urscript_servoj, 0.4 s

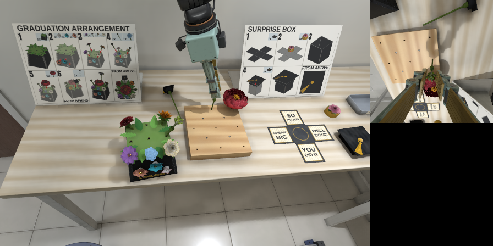R joints -5 49 104 -46 25 105, 862 -27 146, 18 -29 -94, 86 52 0, 26. Torso joints 244. Base. Camera 340 -270 671, 50 35 -80, 63 -77 6
servoj([-0.0916, 0.8601, 1.8072, -0.7964, 0.4403, 1.8394])
rq_move(217)
set_torso([0.244])
set_base([0.000, 0.000, 0.0000])

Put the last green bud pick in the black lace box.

servoj([-0.0924, 0.8195, 1.8033, -0.7297, 0.4753, 1.7666])
rq_move(240)
